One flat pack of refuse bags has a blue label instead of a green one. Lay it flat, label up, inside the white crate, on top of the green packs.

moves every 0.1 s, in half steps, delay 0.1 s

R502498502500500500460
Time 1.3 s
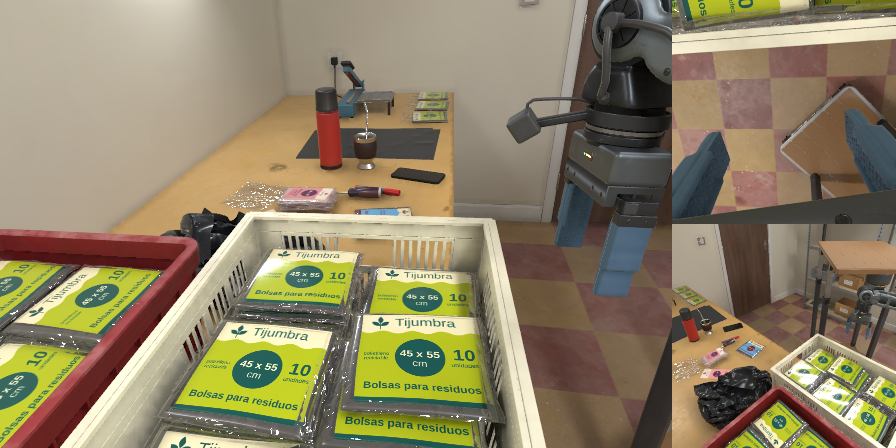C528 R561569352491599493509508599094e602529276

R497496510500504502460e498486506
R488496523498508502460e493464517
R473496544496514504500e472462534
R458496567497522508460
R448494584495528510460
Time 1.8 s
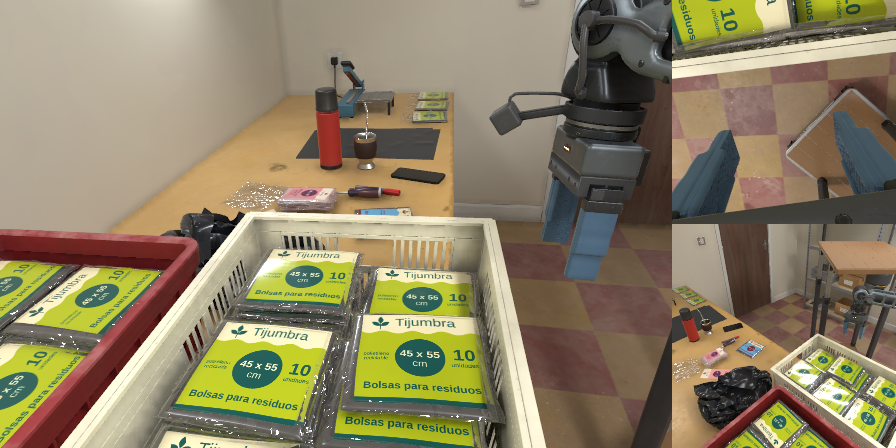C528 R557569359488599492517510598073e600524280

R442496592495530510460
R440496596495532512460
R440498596493532513460
R438498596493534513460
R438498596495534512500
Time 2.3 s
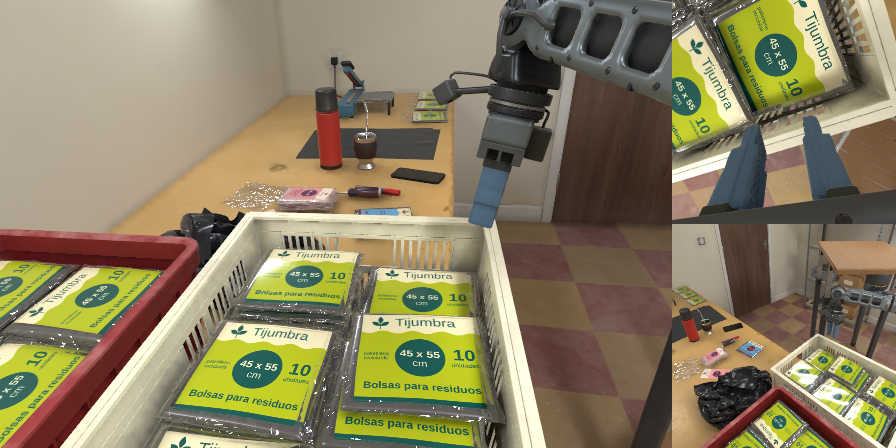C528 R541569384476597491542518589028e582521301

R441496598495534514500e453508581
R443492598495532514500e456518583
R443494598495532512500e460522585
R442496596495534512500e468516582
R442498596495534512500e474510582
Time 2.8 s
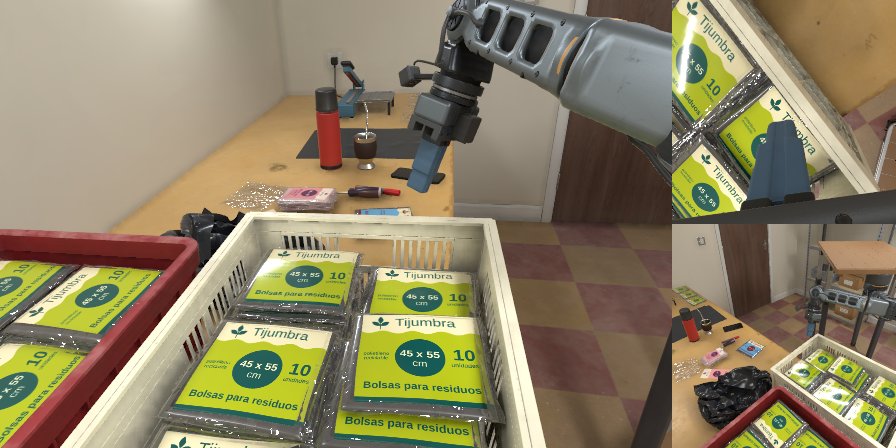C528 R524568410464593495565529570000e570523324

R445496598495532512500e478508586
R446496594495532512500
R450496584495530512500
R458496567497524510500
R471496548499516508500
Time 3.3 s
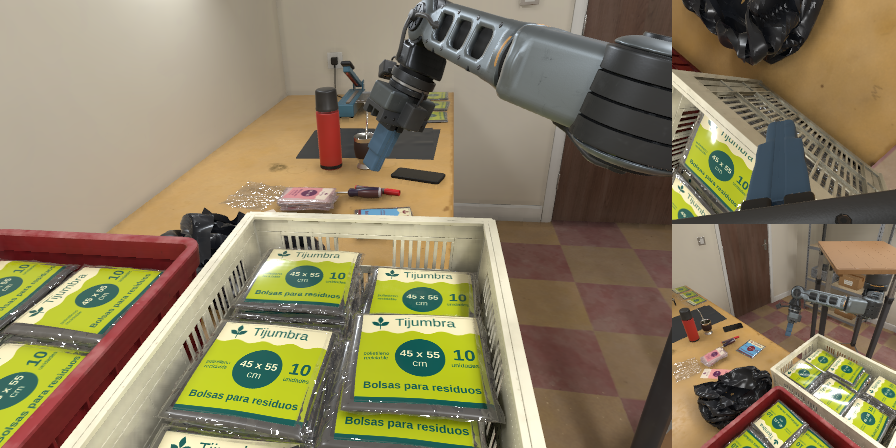C528 R510568434455589502579539548000e564525347

R484496527500510504500
R495496510500504502500
hold
hold
hold
hold
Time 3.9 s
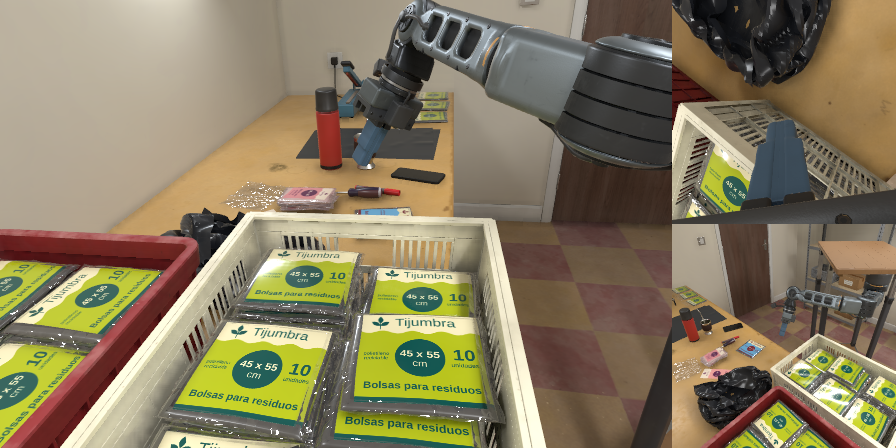C528 R506568440453588504580541543000e564526353

hold
R504494498
hold
R504494500
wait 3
R502500504500502500500
R503512520498506498500
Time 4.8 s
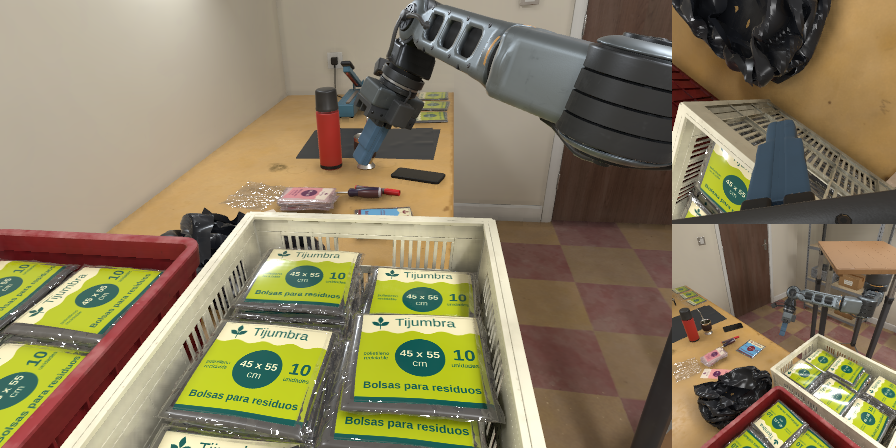C528 R507568439453588504580541543000e564526352

R505528542498514496500e496512532
R508544564496522496500e497514546
R512560581494530494500e498520564
R517574597494536494500e501524576
R522584611494542496500e506528586
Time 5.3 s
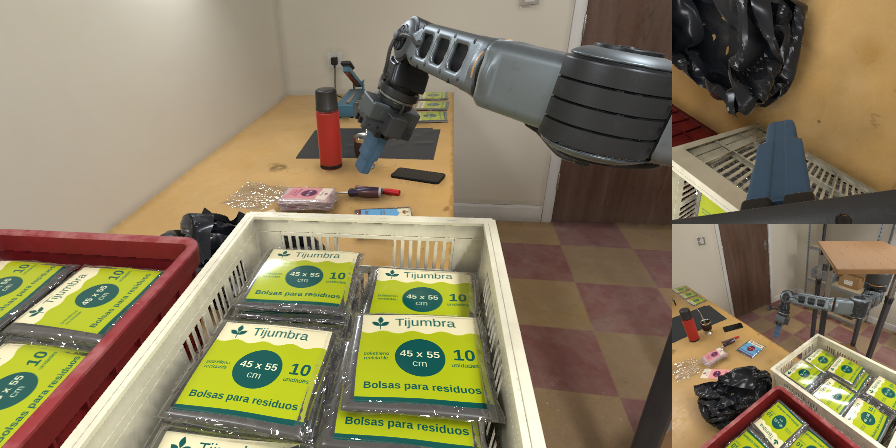C528 R508578453457590508588539528000e563529363

R526586618494546498500e511534596
R532588622494548502500e517534599
R538588620494548506500e525530597
R540580618495548508500e531534598
R542572611495546510500e536532594
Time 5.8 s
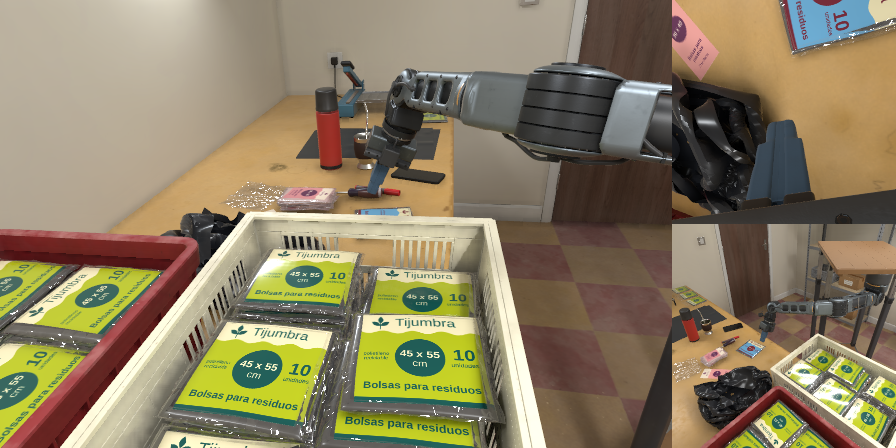C528 R515603484463591519591539487000e567537389

R541562603495544514500e540530585
R538550592497540516500e537530576
R533538576499534514500e534522562
R528526562499528512500e531518548
R521516545499522510500e524512532
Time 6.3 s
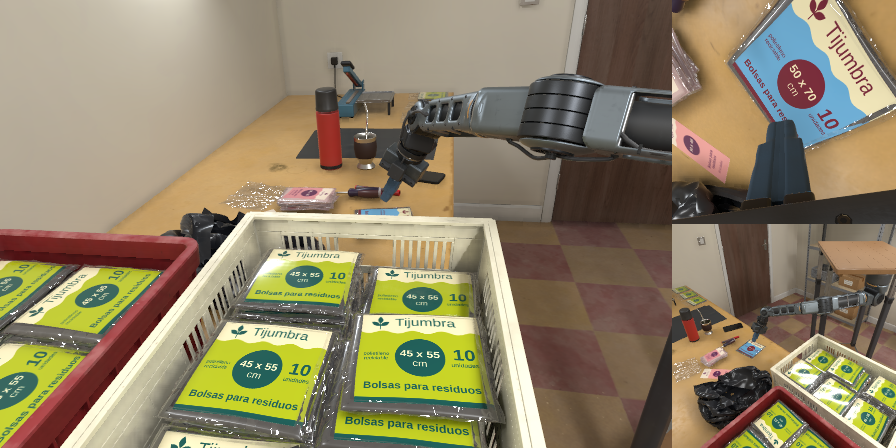C528 R525619510462588529574547452000e578545411

R514508527499514508500
hold
R504496502
hold
hold
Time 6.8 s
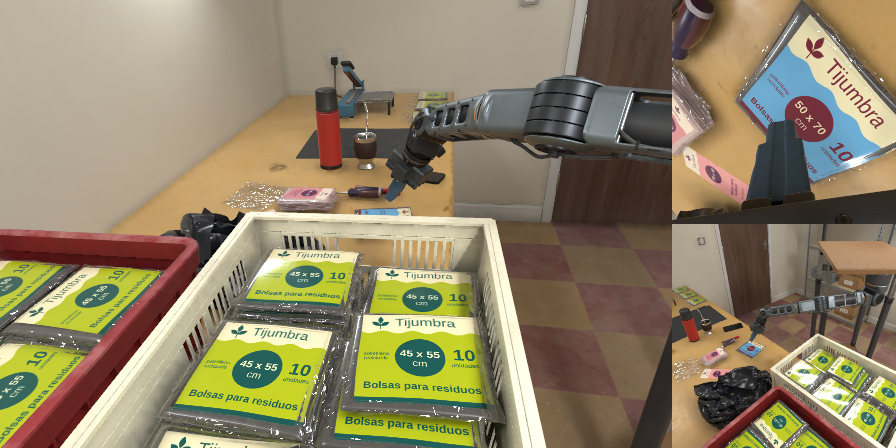C528 R528622517461586532566551444000e582547417

R498506500
R494518500
R490534499502498500500
R488546499
R490548499
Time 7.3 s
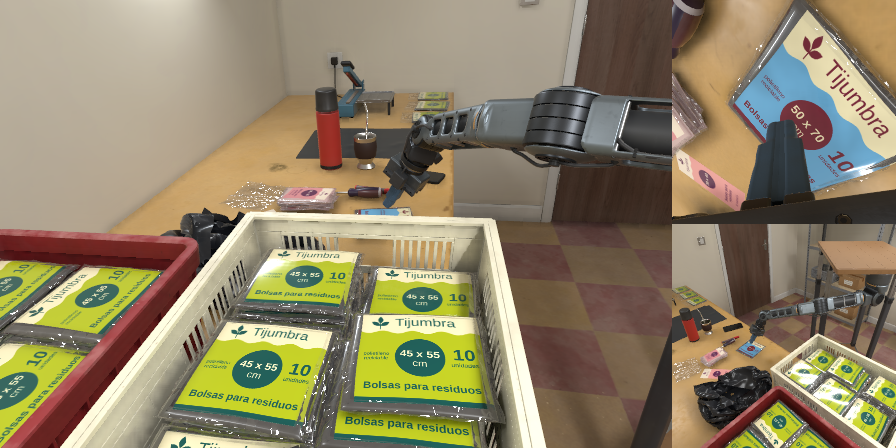C528 R526628517461586533566551445000e582551418

R496542500
R500532500
R504522500
R514510497
R532504494
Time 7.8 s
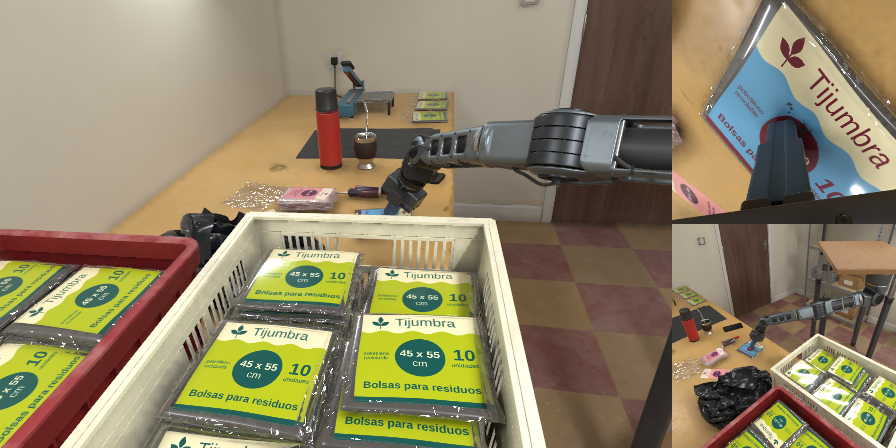C528 R525638517461586533566551445000e585560420

R551502488
R567500483
R573500481
R575500481
R575500479
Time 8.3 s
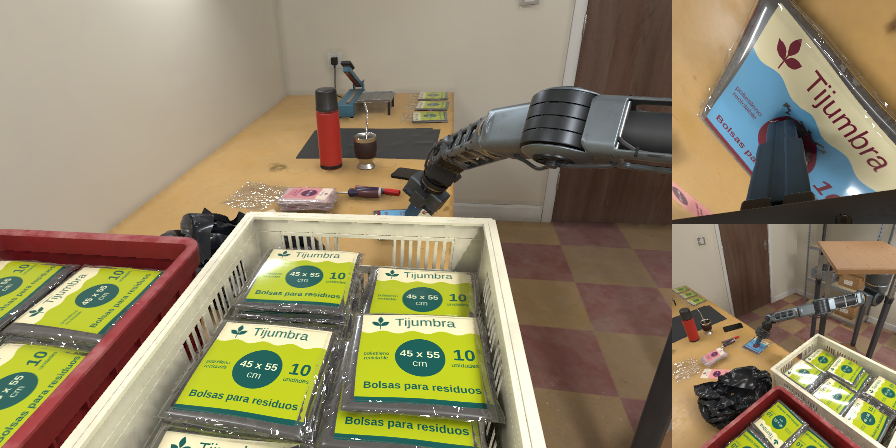C528 R539638514460586533566552446000e580551415

R575500479e489480483
R575498481e491486487
R571498481e493488490
R557498484e498486494
R541500489
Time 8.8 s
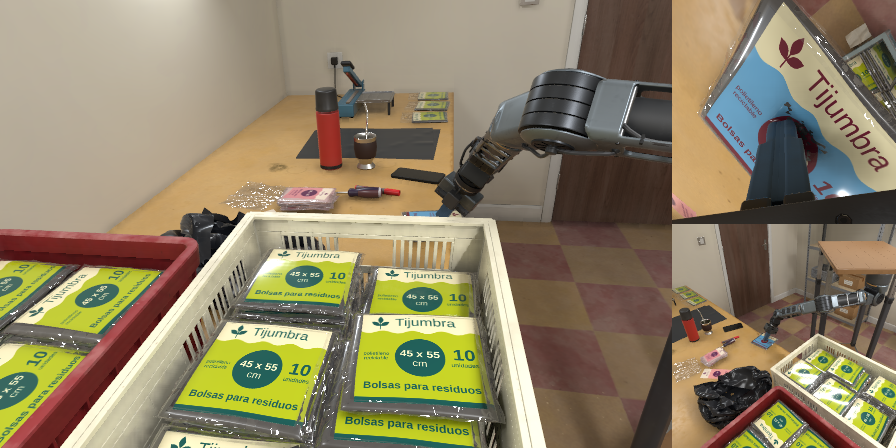C528 R557638509461586533566552446000e578544411

R524500494
hold
hold
hold
R510486497500496504500
R516472495503490508500
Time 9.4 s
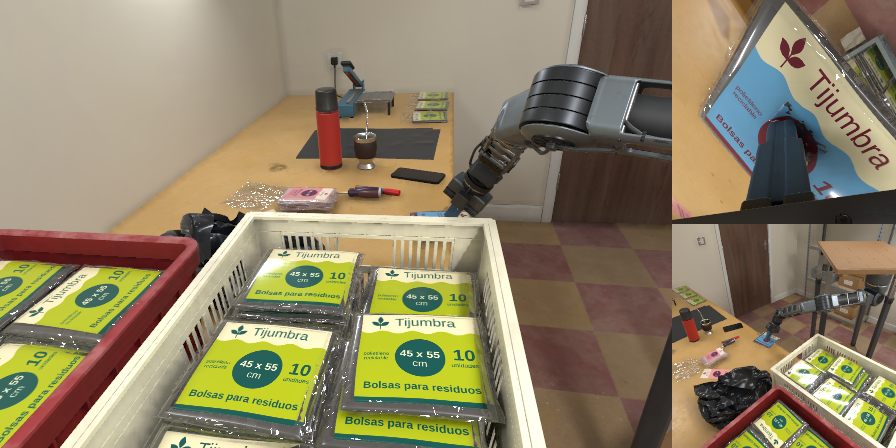C528 R561638508461586533566551445000e578543411

R524464496505484514500
R532464498505480518500
R542474497507476522500
R546486497508474524540
R550492499508474526540
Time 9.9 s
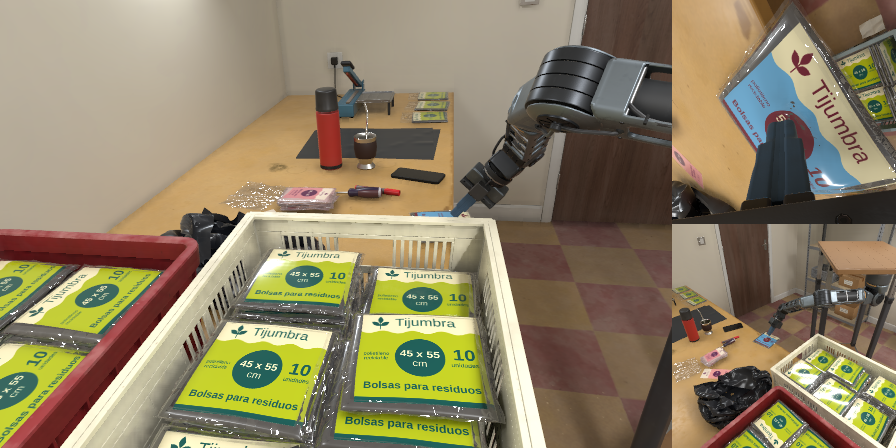C528 R568631507445578530566562459000e582537416

R552490500510472525540
R550494499510472525540
R544502499508472526540
R532514500508472524540
R518524501508472524540e541570541
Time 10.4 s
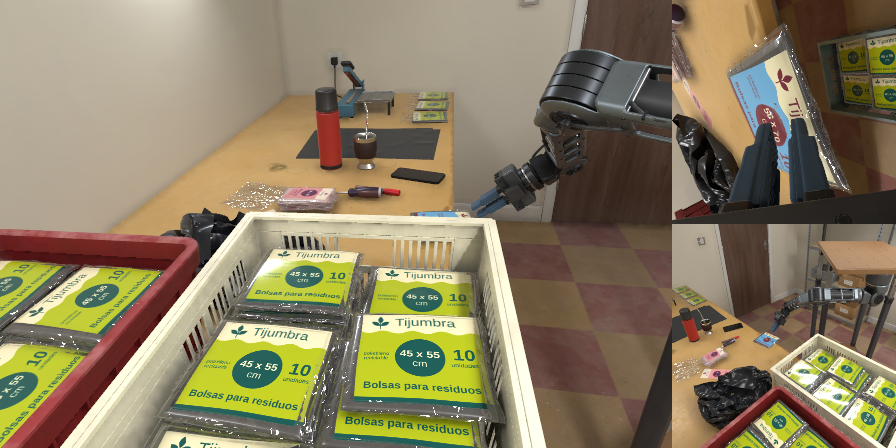C528 R580631507423561518558579481018e594543430

R510526499508474524535e538572529
R508524499507478522500e542560529
R506516500505484516500
R506512500503490510500
R504504500
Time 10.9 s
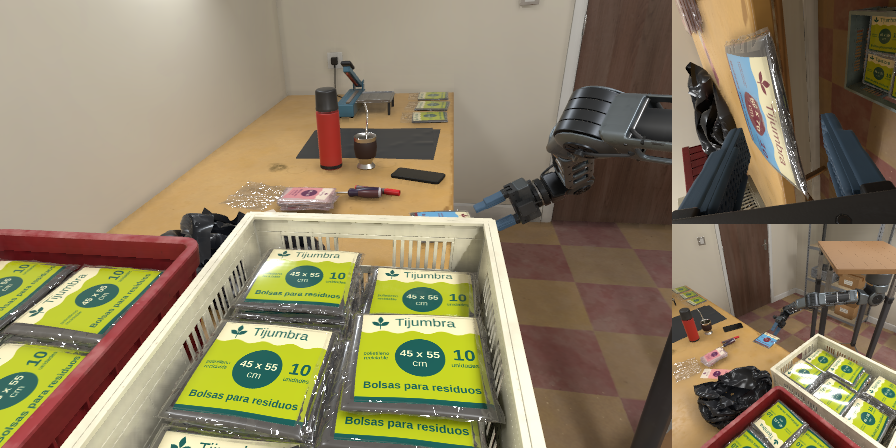C528 R583638507410544504544590498062e605558439

R504500500500498502500
hold
R502496500
hold
hold
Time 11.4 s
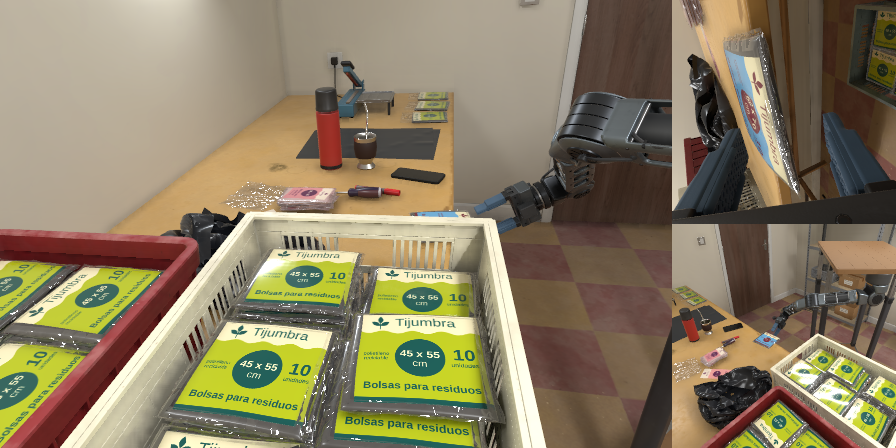C528 R583639507409542501542591499062e607560440

hold
R500496500
hold
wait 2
R486498499
R468498498500502500500
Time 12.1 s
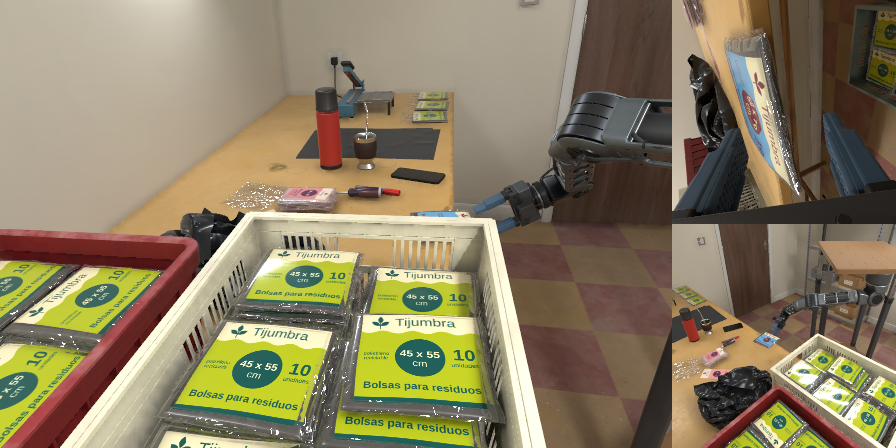C528 R583639507409542501542591499062e607560440

R454498497
R448496500
R450496499
R464496498
R482496497
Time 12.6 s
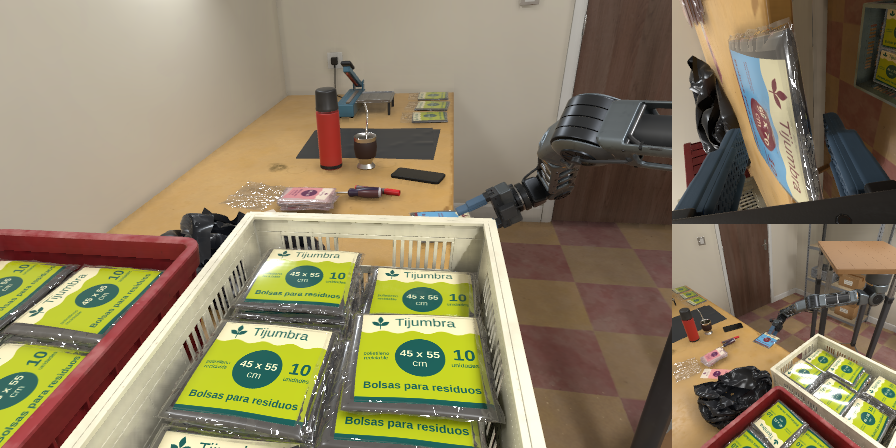C528 R571639507410543502542591499062e602560437

hold
hold
R502496500500500500460
R502496500500500500460
R502496500500500500460
R504496500500500500460
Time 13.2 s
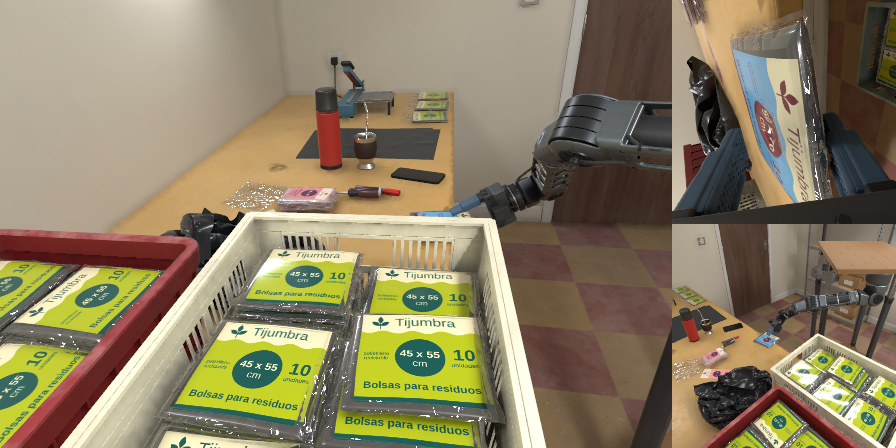C528 R568639507410543502543590499058e601560436

R502496500500500502460
R502496500500500502460
hold
hold
hold
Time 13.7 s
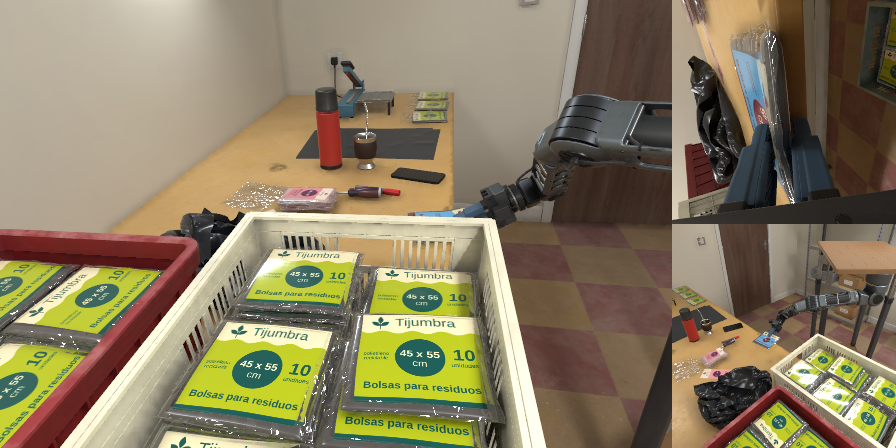C528 R568639507409542502542591499013e602560436

hold
hold
hold
R502484496502500494500
R499466492501500488500
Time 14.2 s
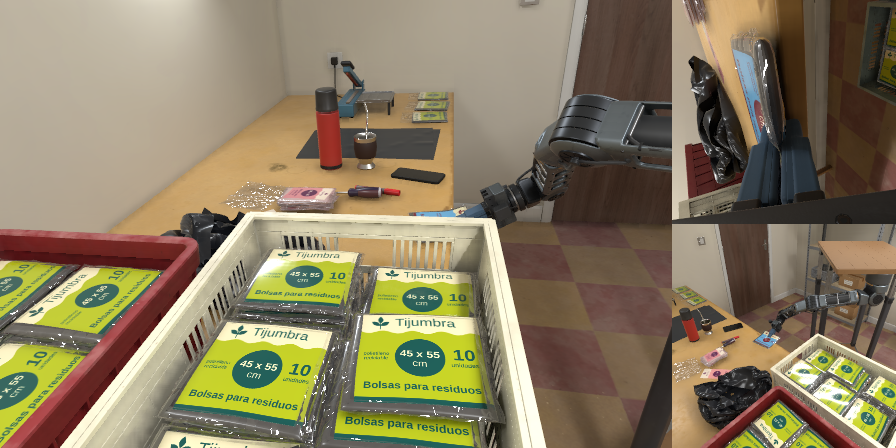C528 R568639507409542502542591499006e602560436

R497442488499500478500
R497424482498500472500
R495408478500500466500
R495402478500500464500
R495404480500500466500
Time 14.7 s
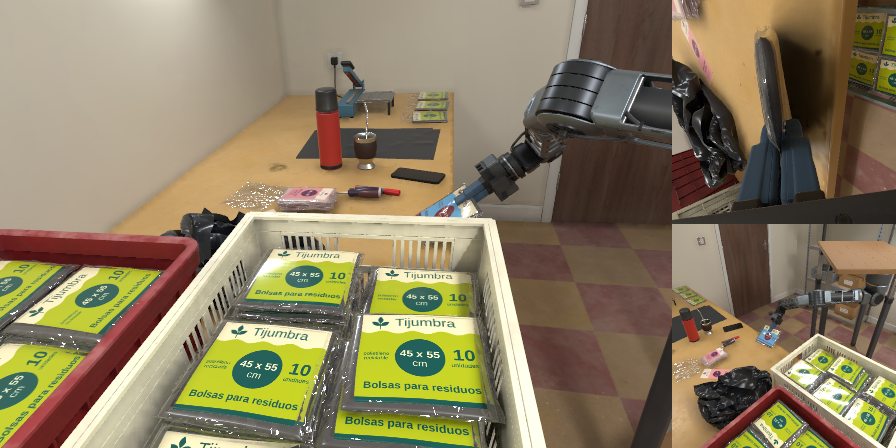C528 R567621502422563503563578498006e590544427

R497414484500500468500
R499434488498498476500
R499456492499498484500
R500476496
hold
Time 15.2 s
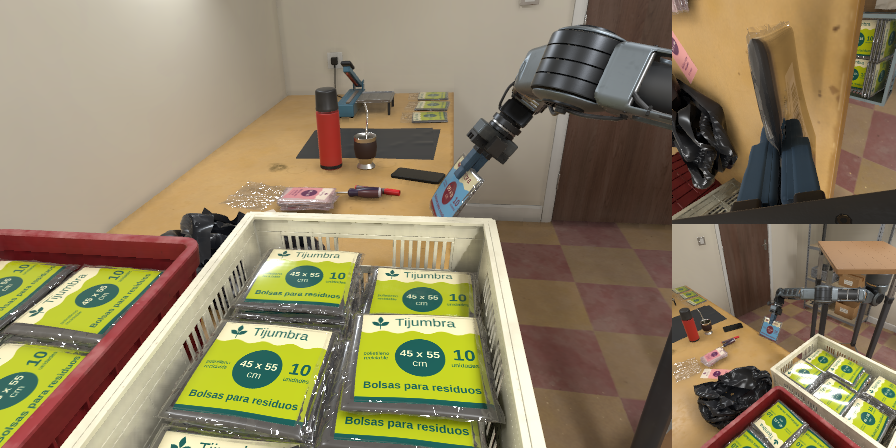C528 R566604499439579502579561498006e583531415

hold
hold
hold
R497486490500502500500
R489474479
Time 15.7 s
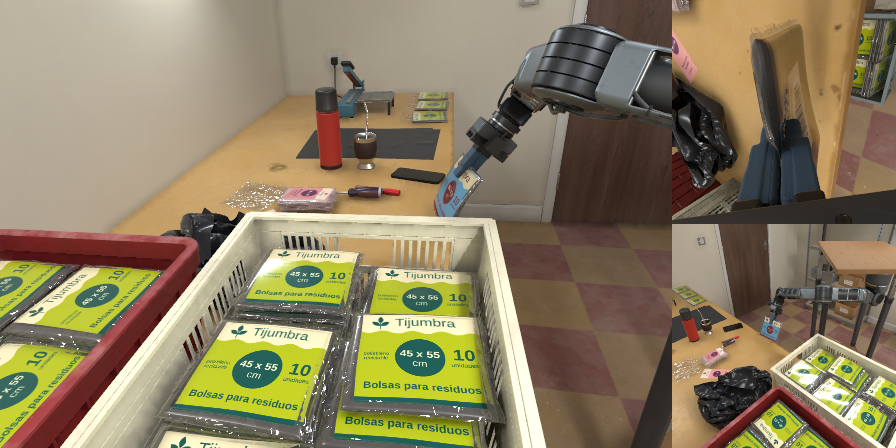C528 R566604499439579502579561498006e582530415

R476456466500504498500
R465442456500504496500
R452432445500504496500
R448428439498506496500
R448424437498506496500e470474416
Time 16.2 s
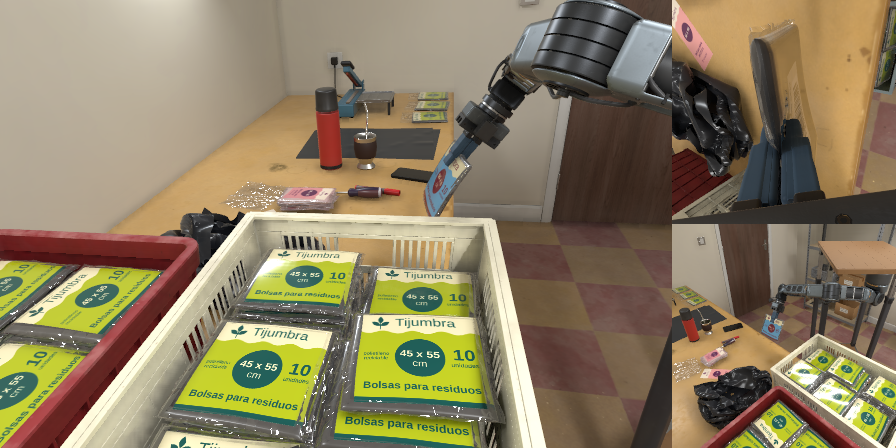C528 R556591488441581504580559494006e577522402

R452424441500506496500e468496418
R450426439500506496500e470504418
R448422437500506496500e481490421
R447422435500506498500e483496425
R447424435500506498500e487496429
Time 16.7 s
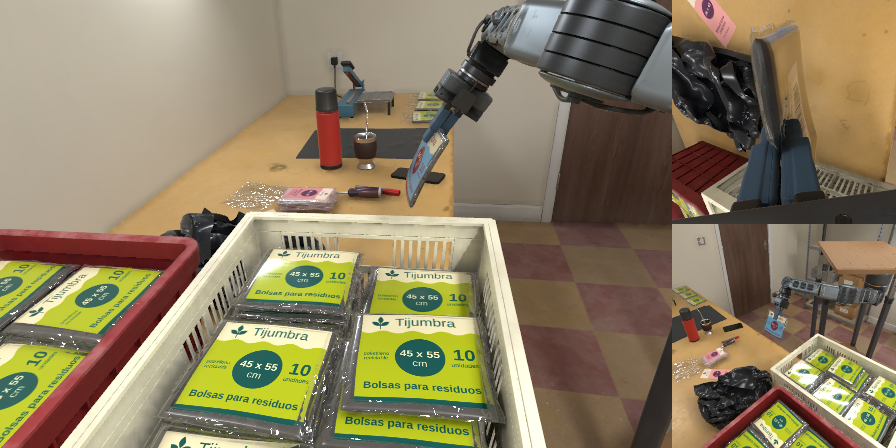C528 R541571471445583507582556489006e569518379

R443432432498504496500
R441438430498504496500
R441442428500504498500
R439444426500504498500e496504436
R437450426500504498500e490522447
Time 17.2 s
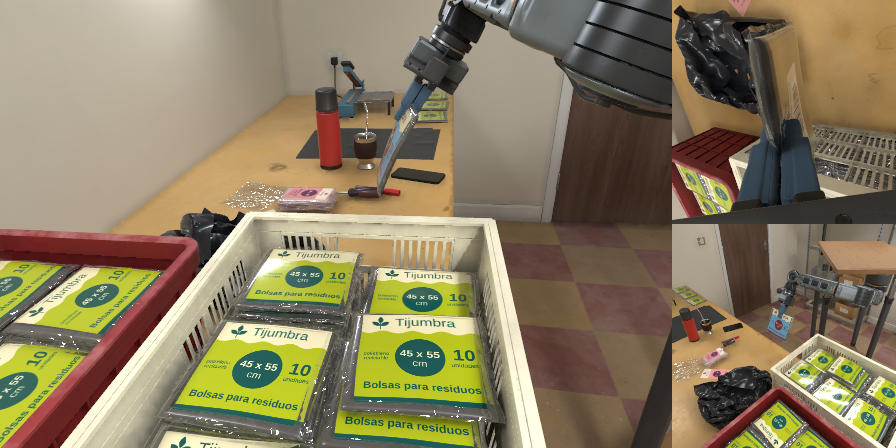C528 R525554452448585509583553485006e568514360

R433458426500504498500e496516446
R433466424
R430474421500502500500
R428482419500502498500
R430488419500502498500
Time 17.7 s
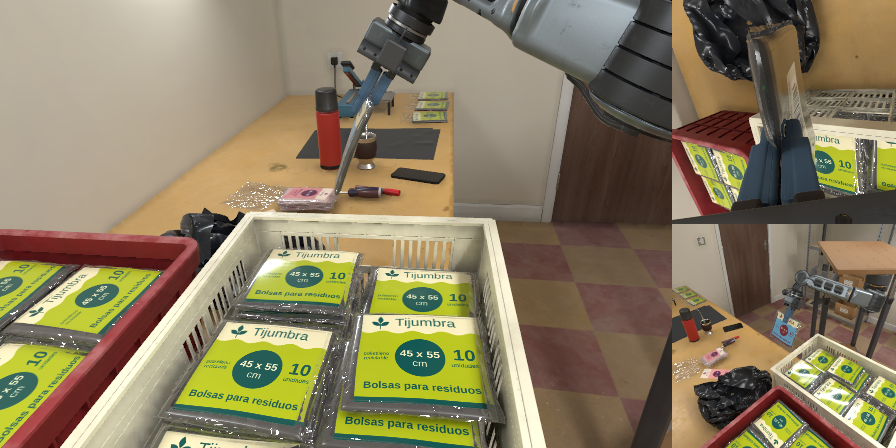C528 R505546432450586511584551482006e567517346

R430492419500502500500
R430494417
R430498417
R428498419
R433500424498502500500
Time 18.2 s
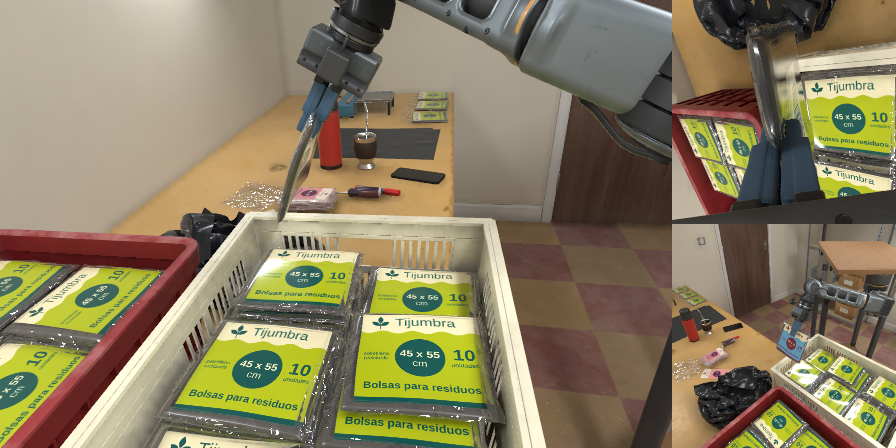C528 R485545409451587511584550481006e568520336

R441502432
R459502451
R474498468
R489496485
hold
